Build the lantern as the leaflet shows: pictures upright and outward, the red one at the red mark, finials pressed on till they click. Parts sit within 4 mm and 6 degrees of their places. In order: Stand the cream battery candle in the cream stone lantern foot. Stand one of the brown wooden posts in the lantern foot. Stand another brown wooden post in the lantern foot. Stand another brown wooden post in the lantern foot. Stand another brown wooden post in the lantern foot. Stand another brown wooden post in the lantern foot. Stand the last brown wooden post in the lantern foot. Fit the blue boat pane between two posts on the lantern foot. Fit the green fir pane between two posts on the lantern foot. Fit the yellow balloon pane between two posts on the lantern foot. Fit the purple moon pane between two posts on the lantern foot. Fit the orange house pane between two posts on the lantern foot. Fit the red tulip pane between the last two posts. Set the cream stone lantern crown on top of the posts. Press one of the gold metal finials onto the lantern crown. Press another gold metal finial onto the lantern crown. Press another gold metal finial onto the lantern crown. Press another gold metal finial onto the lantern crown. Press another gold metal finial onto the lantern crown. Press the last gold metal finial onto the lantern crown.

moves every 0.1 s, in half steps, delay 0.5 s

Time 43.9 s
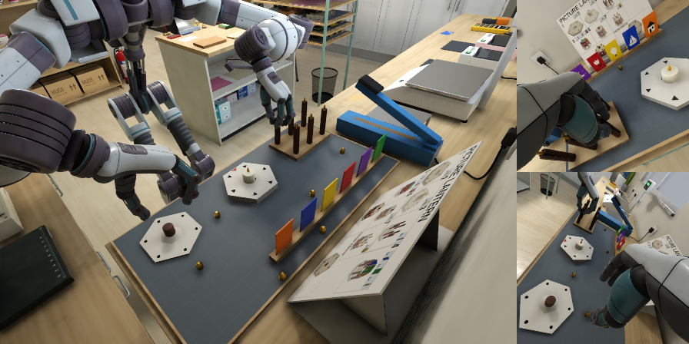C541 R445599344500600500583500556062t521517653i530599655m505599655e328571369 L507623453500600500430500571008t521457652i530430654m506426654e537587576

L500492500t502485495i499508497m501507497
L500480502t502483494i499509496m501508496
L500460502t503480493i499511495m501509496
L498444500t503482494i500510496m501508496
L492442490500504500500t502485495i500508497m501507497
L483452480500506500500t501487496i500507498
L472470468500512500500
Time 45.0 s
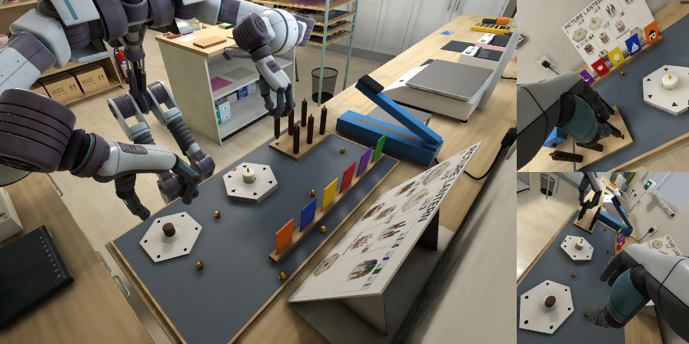C541 R445599344500600500583500556062t521517653i530599655m505599655e328571369 L506612452500600500431500572008t522457653i530430654m506427654e539584571

L448498445498520502500e495512434
L450500445500520500500t501485495i499509497e492512435
L451500448500520500500t501484495e492510437
L452500446498520500500e490508439
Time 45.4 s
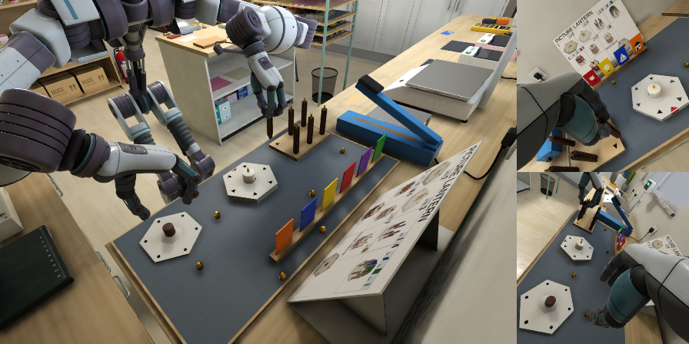C541 R445599344500600500583500556062t521517653i530599655m505599655e328571369 L498609443500600501439500579008t522457653i530430654m506427654e539585558

L449502447498520502500t502481494i499511496m501508497e489510441
L450498445498518500500t502480493i499512495m501509496e486506438
L449500447500518500500e484504438
L449502447500518500500t501486496i499508497m500507497e483504440
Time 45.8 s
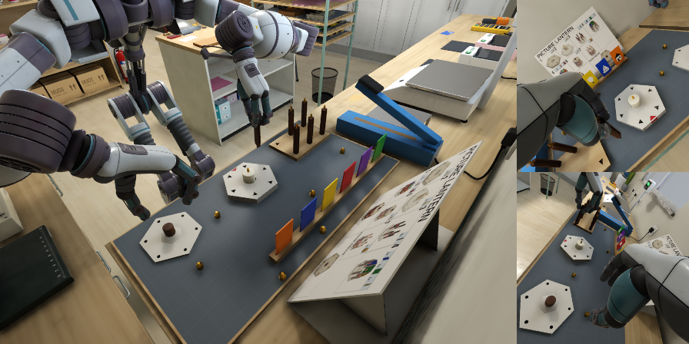C541 R445599344500600500583500557062t521517653i530599655m505599655e328571369 L488609434500600501449499586008t522457652i530430654m506427654e538587548

L450504452500518502500e484506444
L459510459498516502500t501487496i500507497
L469522472498512500500
L483524484t501485495i500508497m501507497
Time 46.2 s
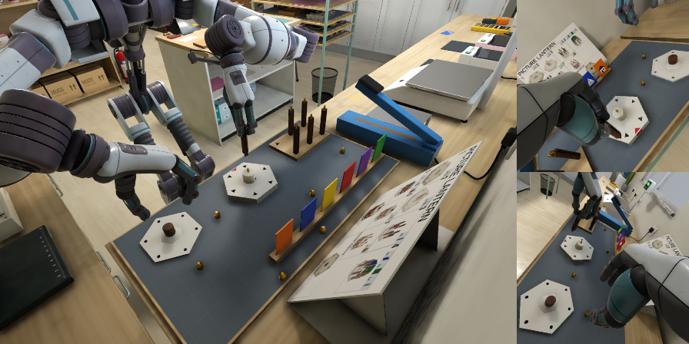C541 R446599344500600500583500557062t521517653i530599655m505599655e328571369 L477609421500600500462500593008t522457652i530430654m506427654e535589532

L493520495
L498512500
L500506500500500502500
hold
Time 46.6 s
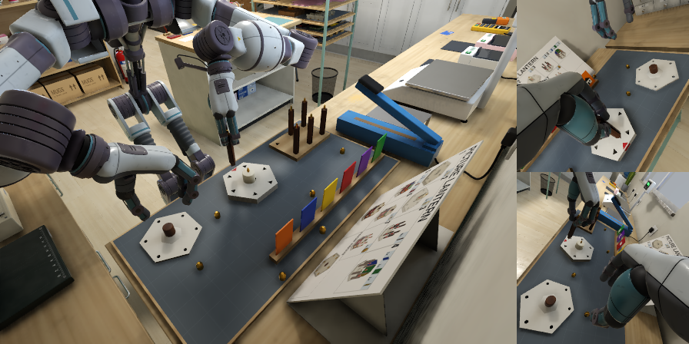C541 R445599344500600500583500556062t521517653i530599655m505599655e328571369 L469610413500600501472499596008t522457653i530430654m505427654e532590524

hold
Lt500484495i499509497m501508497
Li499510497
L500502502500504500500t501483494m501508496
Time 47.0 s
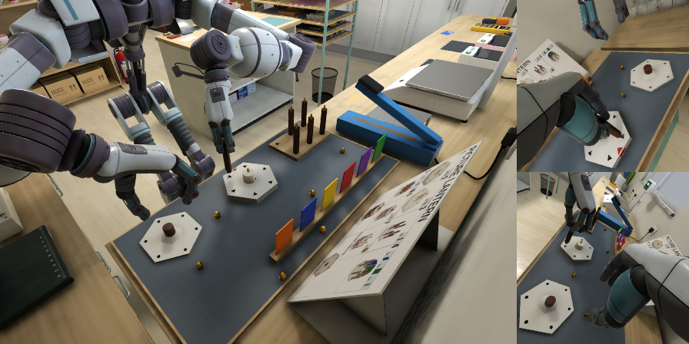C541 R445599344500600500583500557062t521517653i530599655m505599655e328571369 L466614411500600500475500597008t522457653i530430654m505427654e531592522

L499506504498508500500i499510496
L499508504496512499500
L499510504496514499500
L499512504496514499500
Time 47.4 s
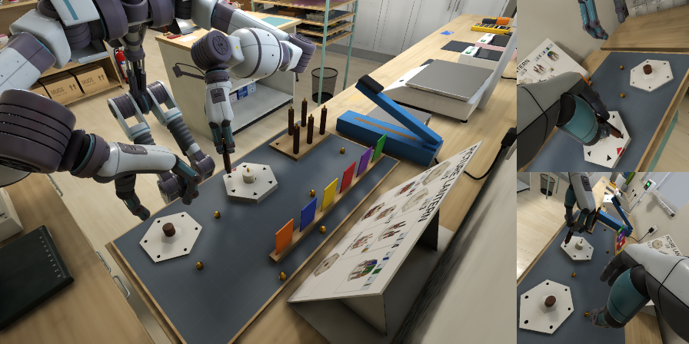C541 R445599344500600500583500556062t521517653i530599655m505599655e328571369 L466614411499600500475500597008t522457653i530430654m505427654e531592523

L497512504498512500500
L498508502498510500500
L500504500
hold
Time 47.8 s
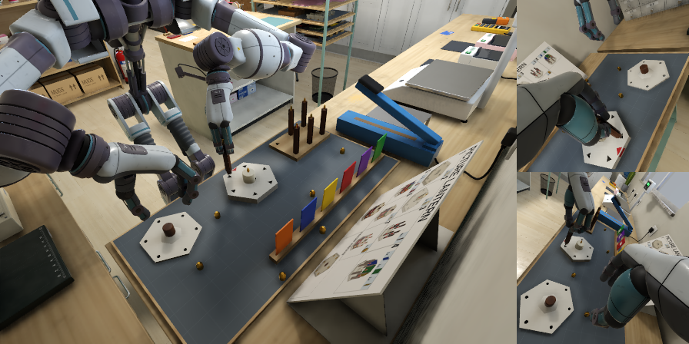C541 R445599344500600500583500556062t521517653i530599655m505599655e328571369 L466616411500600498482502598008t522457653i530430654m505427654e531593526

hold
hold
hold
L498500500
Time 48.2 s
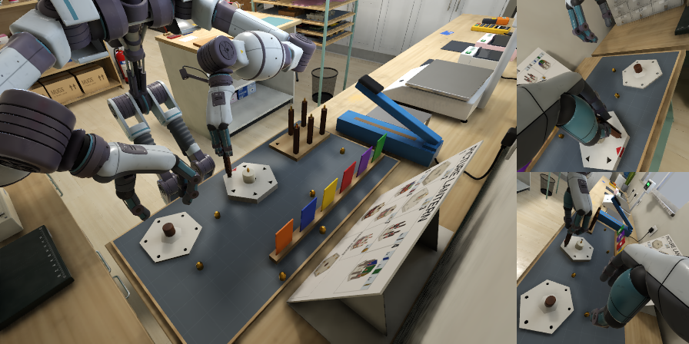C541 R445599344500600500583500556062t521517653i530599655m505599655e328571369 L466618412500600497489503599008t522457652i530430654m505427654e532594528

L498500498
L498502498
hold
L500504500
hold
L500504502
L500504500t500483494m501509496
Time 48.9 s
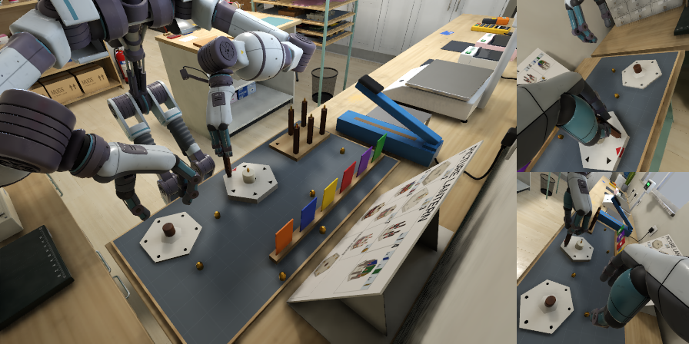C541 R445599344500600500583500556062t521517653i530599655m505599655e328571369 L466618412500600497489503599008t522457652i530430654m505427654e532594528

L500508500
L500508500
L500508500
L500506500
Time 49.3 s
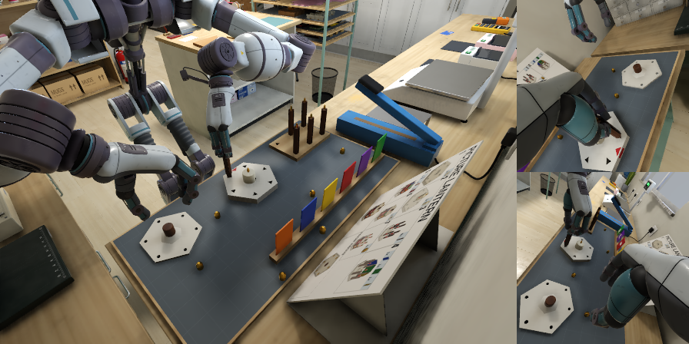C541 R445599344500600500583500556062t521517653i530599655m505599655e328571369 L466618411500600497489503599008t522457652i530430654m505427654e531594528

L500506500
L500506500
L500508498
L500508498
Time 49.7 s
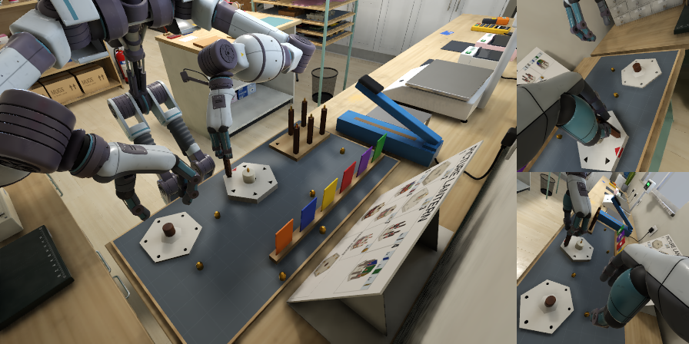C541 R445599344500600500583500556062t521517653i530599655m505599655e328571369 L466620412500600497489503599008t522457653i530431654m506427654e531595528

L500508500
hold
L500500500t500481493i499510496
Lt500480493i499511496
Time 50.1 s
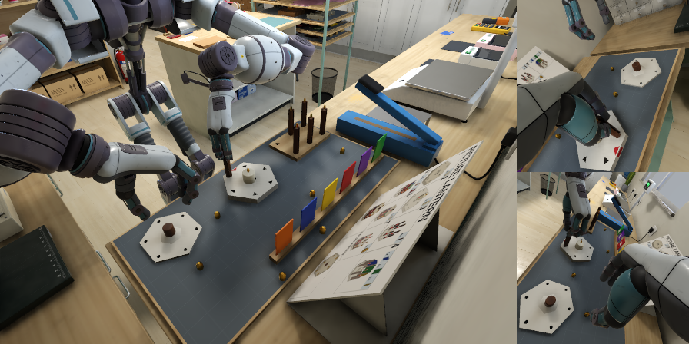C541 R445599344500600500583500556062t521517653i530599655m505599655e328571369 L466621412500600497489503599008t522457653i530431654m506427654e531596529

Lm501510496
hold
hold
hold
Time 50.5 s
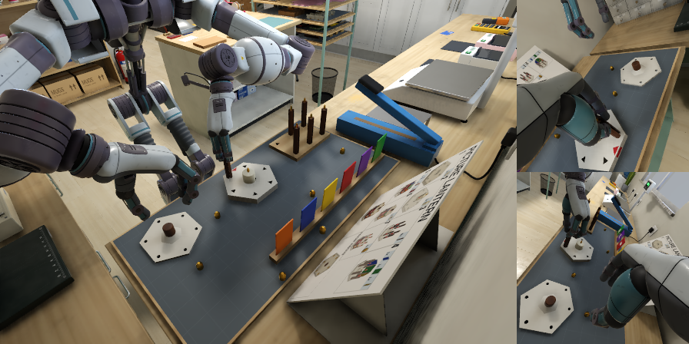C541 R445599344500600500583500556062t521517653i530599655m505599655e328571369 L466622411500600497489503599008t522457652i530431654m506427654e531596529

Lt500482494i500510496m501509496
Lt500492497i500504498m500504498
Lt500501500i499500500m499500500
Li499499500m500499500
Li500499500
Lt500500499i500499500m501499500
Lt500501500i500498500m500498500
Lt500506500i500492500m500494499
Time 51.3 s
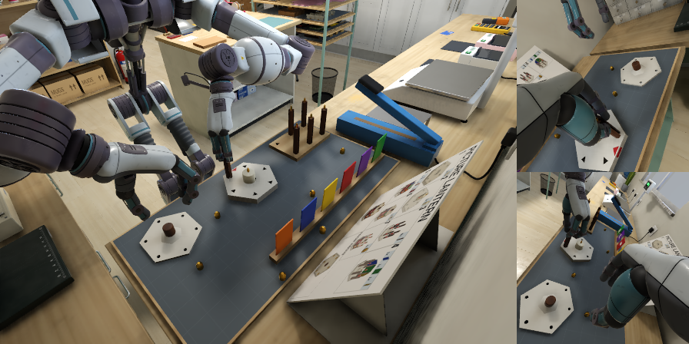C541 R445599344500600500583500556062t521517653i530599655m505599655e328571369 L466622411500600497489503599008t521457652i530430654m506427654e531596529

Lt500511500i500486500m500490499
Lt500512501i500486501m500489500
Lt500509501i500490501m500491501
Lt500504501m500496501
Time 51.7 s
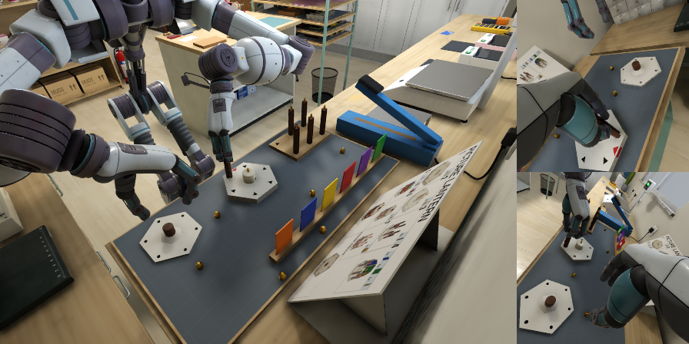C541 R445599344500600500583500556062t521517653i530599655m505599655e328571369 L466622411500600497489503599013t521460652i530428654m506424655e531596529

hold
hold
hold
hold
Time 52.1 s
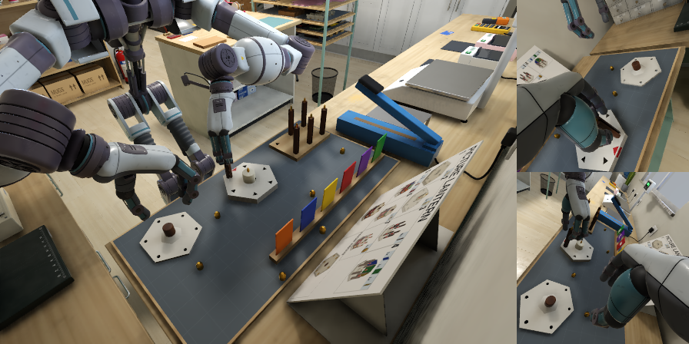C541 R445599344500600500583500556062t521517653i530599655m505599655e328571369 L466622411500600497489503599039t521472653i530413655m505412654e531596529

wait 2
L500490500
L500476500
L498454500
L500440500
L504436501
L513440505500496500500
L529460516502490500500e515472509
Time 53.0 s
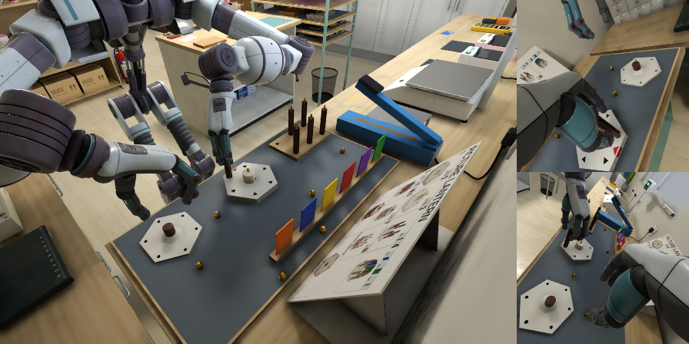C541 R445599344500600500583500556062t521517653i530599655m505599655e328571369 L466620411500600497489503599042t521473654i530411655m505411655e531595528

L548478526502484500500e517478530
L563492533502480500500e517486546
L567498533502478500500e514492552
L569502534502476500500e512494553
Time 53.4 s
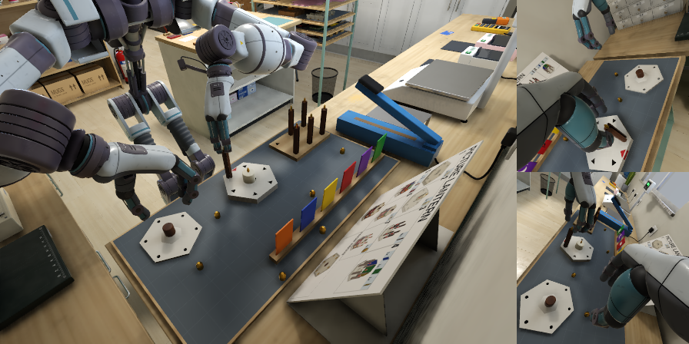C541 R445599344500600500583500556062t521517653i530599655m505599655e328571369 L467608412500600497488503599042t521473654i530411655m505411655e533590526

L567502531500476500500e512494551
L567504533500476500500e510494551
L568504536502476498500
L571500534502476498500
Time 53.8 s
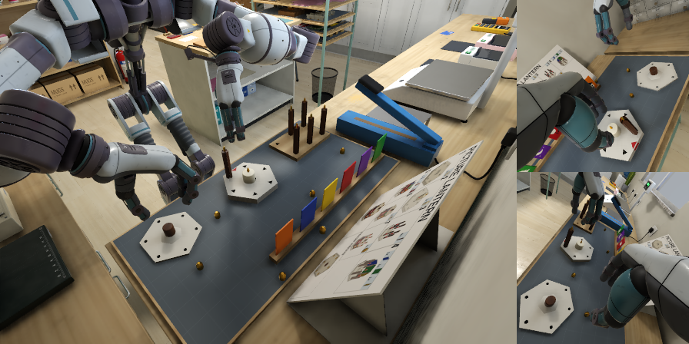C541 R445599344500600500583500556062t521517653i530599655m505599655e328571369 L476605417500600498477502597042t521473654i530411655m505411655e535587531

L569502534502478500500
L569500532502478500500
L569500532502476500500e506486544
L568498530502476500500e506484540
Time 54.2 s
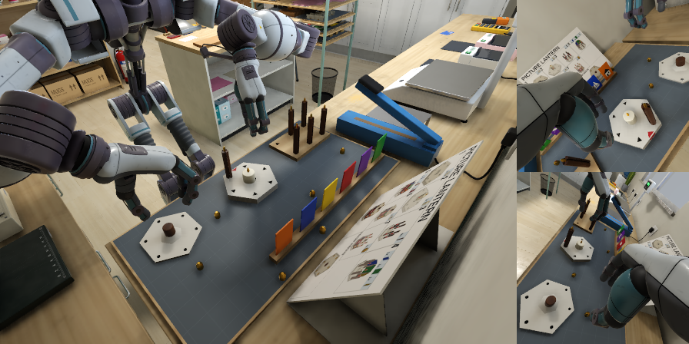C541 R445599344500600500583500556062t521517653i530599655m505599655e328571369 L492606424500600498459502591042t521473654i530411655m505411655e538586544

L568500530502476498500e504486540
L564506529502478498500e503492535
L558512526500480498500
L541532520500486500500
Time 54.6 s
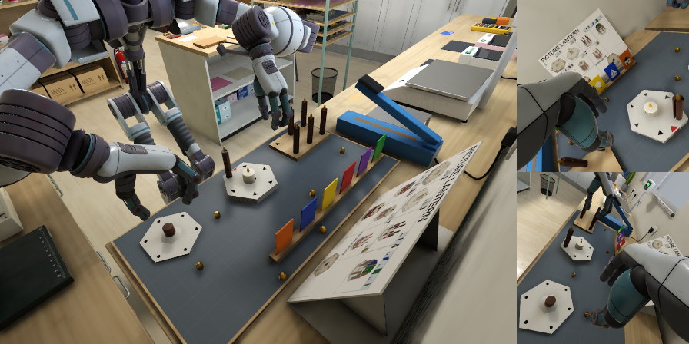C541 R445599344500600500583500556062t521517653i530599655m505599655e328571369 L505606431500600499445500584042t521473654i530411655m505411655e539584554

L524548513500492500500
L509564508
L502564502
L498554500
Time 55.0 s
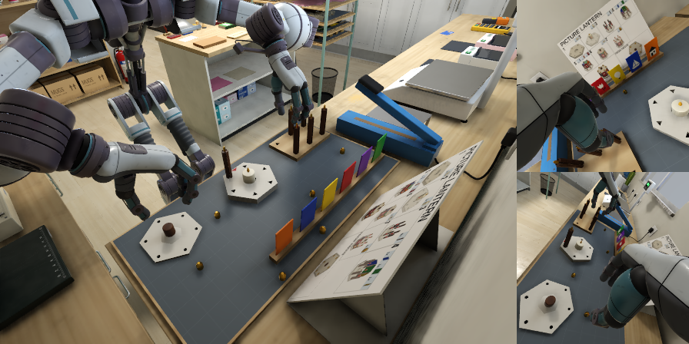C541 R445599344500600500583500556062t521517653i530599655m505599655e328571369 L517606436500600500434500575042t521473654i530411655m505411655e540582560

L498536500
L498518500
hold
hold
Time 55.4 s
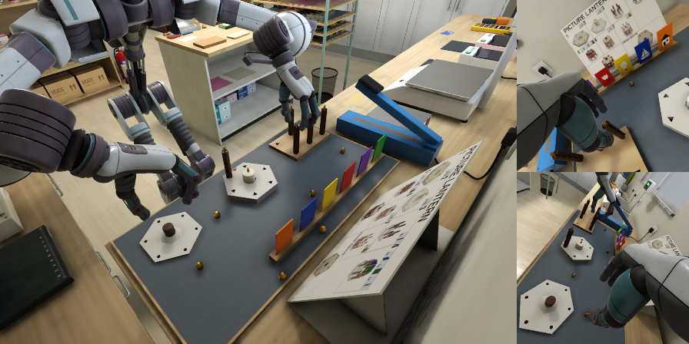C541 R445599344500600500583500556062t521517653i530599655m505599655e328571369 L521616438500600500430499572042t521473654i530411655m505411655e539585565

hold
Lt500494500i500504500m500504500
Lt500492500i500506500m500506500
Lt500493500i500506500m500506500
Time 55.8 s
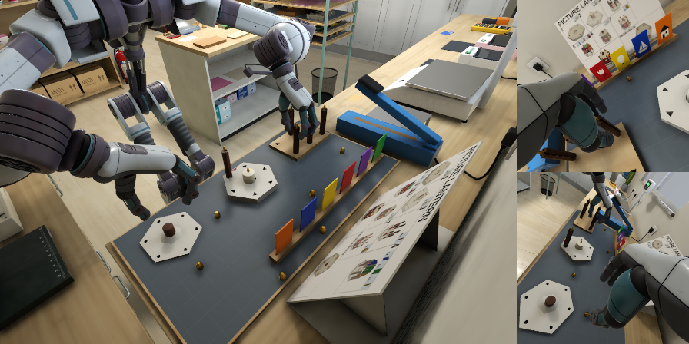C541 R445599344500600500583500556062t521517653i530599655m505599655e328571369 L521623438500600500430500572042t521473654i530411655m505411655e537589566

Lt500494500i500506500m500506500
Lt500495500i500506500m500506500
Lt500495500i500506500m500506500
Lt500494500i500506500m500506500
Lt500494500i500506500m500506500
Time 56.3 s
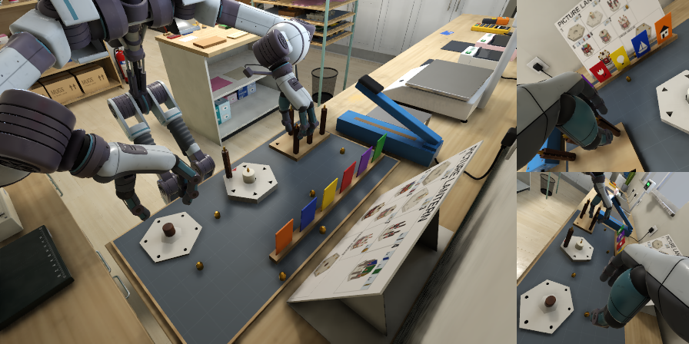C541 R445599344500600500583500556062t521517653i530599655m505599655e328571369 L521623438500600500430500572030t521466654i530416655m505416655e537589566

Lt500494500i500506500m500506500
Lt500495498i500504499m500502499
Lt501486495i500508496m501504497
Lt502478492i500513495m501507496
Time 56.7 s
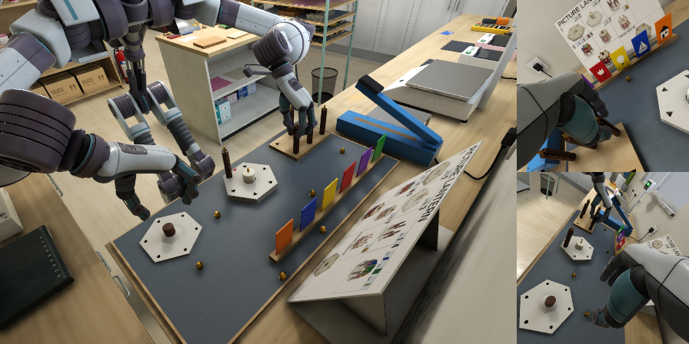C541 R445599344500600500583500556062t521517653i530599655m505599655e328571369 L521623438500600500430500572016t521460654i530424655m505424655e537589566

hold
Lt502484495i499508497m500507497
hold
hold
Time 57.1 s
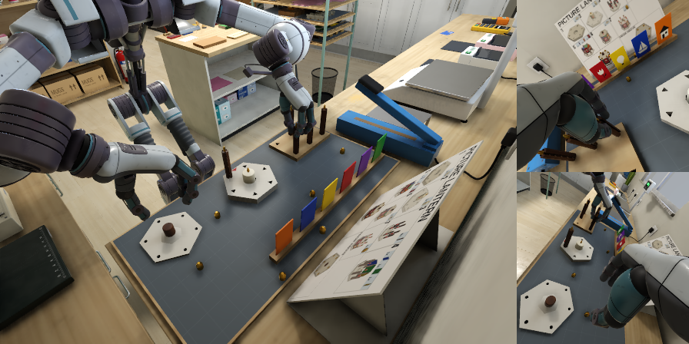C541 R445599344500600500583500556062t521517653i530599655m505599655e328571369 L521623438500600500430500572010t521458653i530428655m505426655e537589566

L502490502t502482494i499509497e504488499
L502476502t503480493i499511496m501508497
L502454502t503477492i500512496m501509496
L498438500t503478492
L498426500
L496428497i499513495
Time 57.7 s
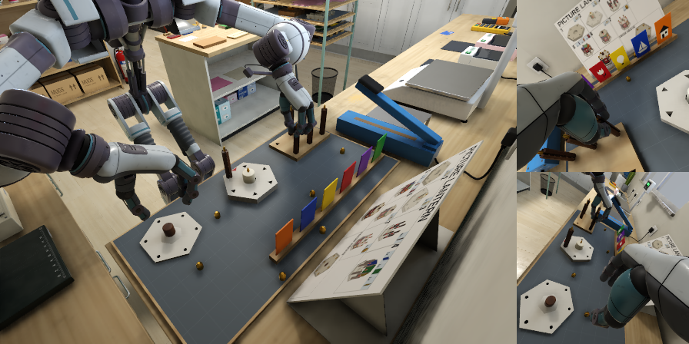C541 R445599344500600500583500556062t521517653i530599655m505599655e328571369 L521623438500600500431500572009t521456653i530429654m505426655e537589566

L491438492502496500500t501486495i499509497m501508497e510474471
L481454484502494500500i498508497e506482456
L465474469500490500500t501485495i498509497e502496435
L452492456500486500500t501486496i499508497e496510418
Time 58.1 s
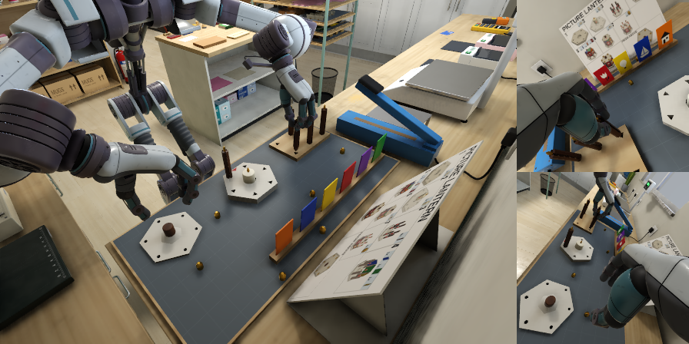C541 R446599344500600500583500556062t521517653i530599655m505599655e328571369 L521615439500600500430500572007t522455653i531429654m505426655e539585566

L445502448500484500500t501485495i500509497e490514406
L443500446500482498500t501482494i500511496m501508496e486512404
L443502450502482498500t502480493i499512496m501509496e482512403
L443498450500484500500t502479492i499512495e486492406
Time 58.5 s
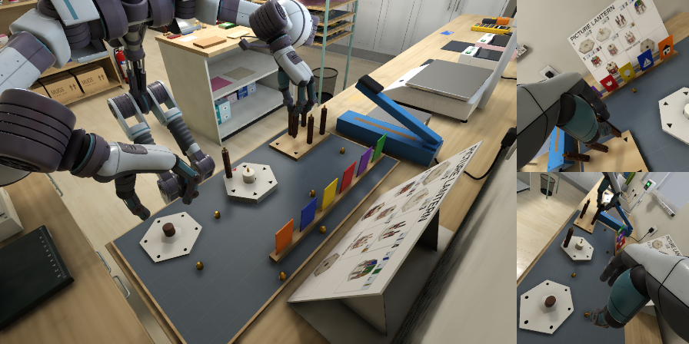C541 R446599344500600500583500556062t521517653i530599655m505599655e328571369 L519603437500600500429500570008t522455653i530429654m505426655e540581560

L443500450500484500500e495464413
L444500452500484500500m501510495e498442416
L444496450500484498500e494432417
L444498450500484500500e490430416
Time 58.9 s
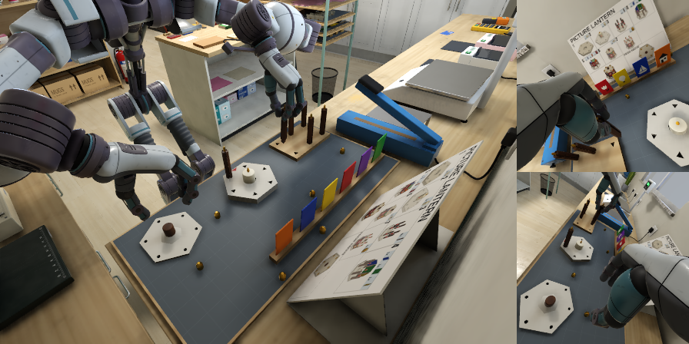C541 R445599344500600500583500556062t521517653i530599655m505599655e328571369 L508602427500600500421500561007t522455653i531429654m505426655e538583538

L444498450500482500500e484428415
L444502452502482500500e480430417
L444496450500484500500e473426417
L444498450500484500500e469426421
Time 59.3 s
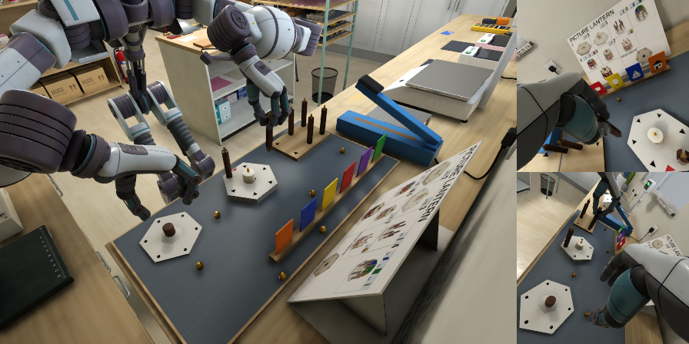C541 R446599344500600500583500556062t521517653i530599655m505599655e328571369 L497602417500600500414500551007t522455653i531429654m505426654e536574521

L444498450500484500500e464424422
L446500453500484500500e460424425
L455514461500488500500e463442440
L467528469500490500500e470456455
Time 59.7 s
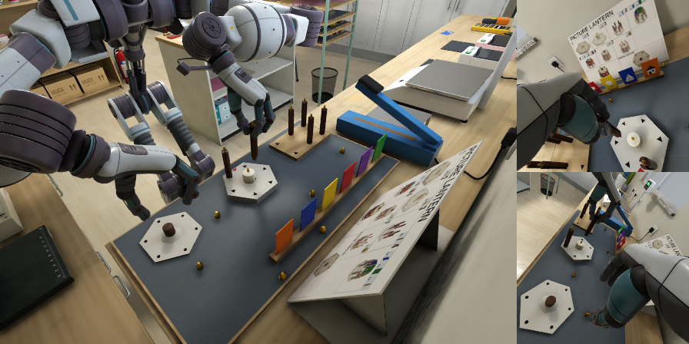C541 R446599344500600500583500556062t521517653i530599655m505599655e328571369 L485602407500600501409500541007t522455653i531429654m505426654e532560504

L483548484e481462474
L493560495e489462486
L500548500e493466493
L500534500e497480495
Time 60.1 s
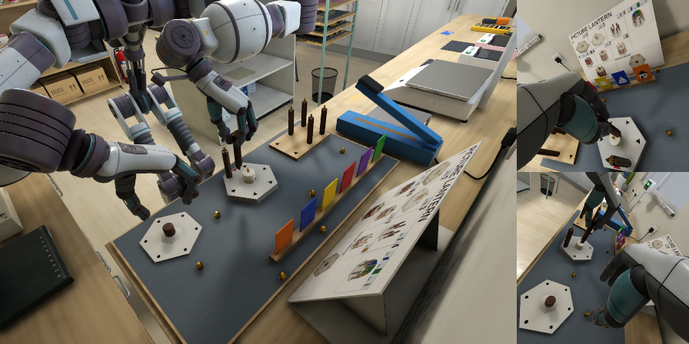C541 R445599344500600500583500556062t521517653i530599655m505599655e328571369 L476602399500600501405500531007t522455653i531429654m505426654e526549492

L500516500t500480493e500492500
Lt500486495i499508497m502508496e502494502
Lt500487496
hold
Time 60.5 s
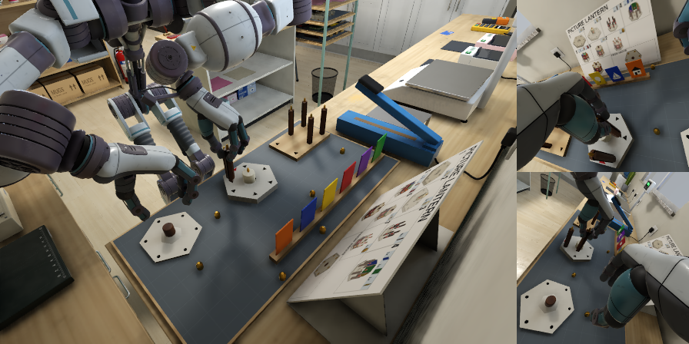C541 R445599344500600500583500557062t521517653i530599655m505599655e328571369 L471610394501600501404500527007t522455653i531429654m505426654e521540485

hold
L500500500
L500502500500504500500
L498504502498508500500
